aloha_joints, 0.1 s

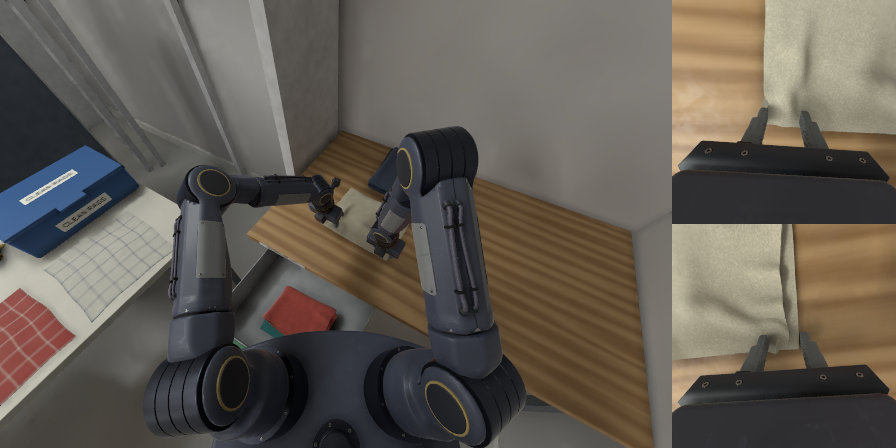R joints -25 60 -25 109 -45 11 89, 467 -166 825, 20 -13 -97, -56 -83 0, 44. L joints 6 76 31 74 -71 45 22, 594 21 825, 19 -13 -97, -56 -83 0, 44. Torso joints 589. Base. Head 0 55. Camera 47 1 1592, 57 0 -82, 0 -100 0
[0.098, 1.322, 0.550, 1.288, -1.243, 0.794, 0.383, 0.40, -0.435, 1.051, -0.444, 1.901, -0.783, 0.183, 1.554, 0.40, 0.589, 0.000, 0.000, 0.000, -0.001, 0.959]

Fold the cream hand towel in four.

[0.077, 1.297, 0.577, 1.254, -1.179, 0.889, 0.333, 0.45, -0.328, 0.945, -0.314, 1.889, -0.764, 0.319, 1.442, 0.45, 0.590, 0.000, 0.000, 0.000, 0.001, 0.960]
